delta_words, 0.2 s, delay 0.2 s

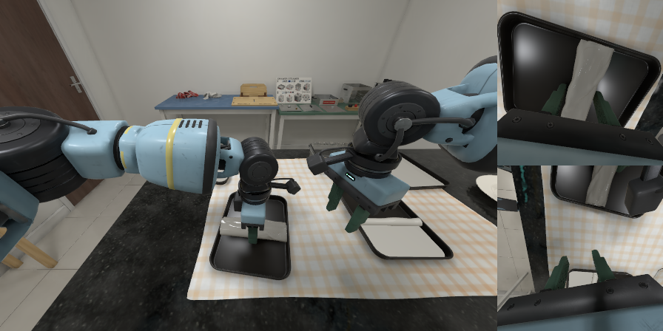R 190 276 218, 1 100 0, -31 0 95, 44. L 13 378 258, 0 100 0, -9 0 -100, 52. Base. Head 0 35. Camera 399, 0 57 82, 100 0 0

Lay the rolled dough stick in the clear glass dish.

R right 0 L close 6 B500500500
